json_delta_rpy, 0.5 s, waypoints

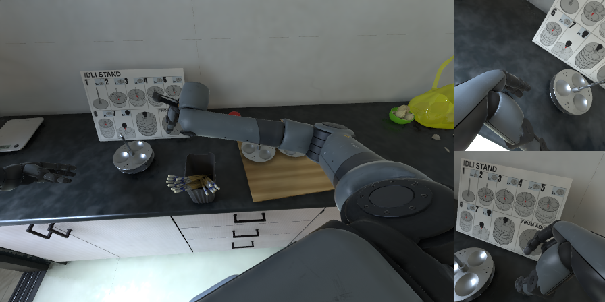R 658 -74 193, 11 49 -87, 93 -35 -7, 24, tips 16 19 124, 26 74 125, 6 43 75, -13 41 66. L 625 273 149, -22 -79 -57, -81 -18 56, 96, tips 17 13 122, 29 -106 123, 6 -107 125, -18 -107 121. Camera 119 -34 654, 57 -28 -77, -44 -90 0

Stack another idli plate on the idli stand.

{"right": {"position": {"x": -52.0, "y": -185.3, "z": -6.2}, "rotation": {"roll": -0.1, "pitch": 0.2, "yaw": 1.2}, "thumb": {"thumb_x": 0.0, "thumb_y": 0.1, "thumb_z": 0.0}, "middle": {"middle_x": 0.0, "middle_y": 0.0, "middle_z": 0.1}, "ring": {"ring_x": -0.2, "ring_y": 0.0, "ring_z": 0.1}}, "left": {"position": {"x": 0.1, "y": -0.1, "z": 0.3}, "rotation": {"roll": 0.1, "pitch": 0.0, "yaw": 0.0}}}
